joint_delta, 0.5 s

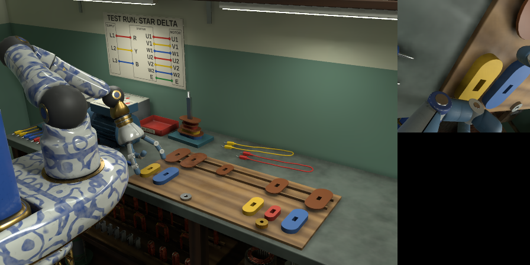R joints -80 72 -61 123 59 43 73, 381 69 28, 0 -45 -89, 0 -89 45, 100, tips 0 28 101, 63 36 147, -63 36 147. Torso joints 588. Base. Camera -528 -857 693, 73 55 -39, 59 -81 -3

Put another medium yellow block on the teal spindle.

R512514523491516485500499t500499497i500500500m500500500 B500500500
